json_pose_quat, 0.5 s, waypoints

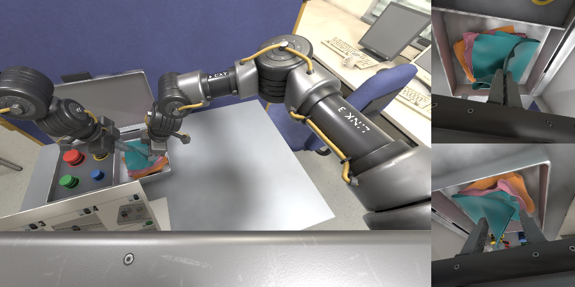R 427 232 98, 3 49 -87, -97 -20 -15, 52. L 435 325 114, 23 -16 -96, 95 23 19, 3. Base. Head 0 56. Camera 121 0 601, 56 0 -83, 0 -100 0
{"right": {"position": [0.427, 0.232, 0.098], "rotation": [0.208, -0.762, 0.597, 0.142], "gripper": 0.052}, "left": {"position": [0.435, 0.325, 0.114], "rotation": [0.141, 0.619, 0.773, 0.012], "gripper": 0.003}, "base": [0.000, 0.000, 0.000], "head": [-0.002, 0.981]}

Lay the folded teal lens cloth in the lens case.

{"right": {"position": [0.420, 0.234, 0.068], "rotation": [0.191, -0.760, 0.601, 0.155], "gripper": 0.055}, "left": {"position": [0.432, 0.322, 0.103], "rotation": [0.142, 0.618, 0.773, 0.012], "gripper": 0.004}}
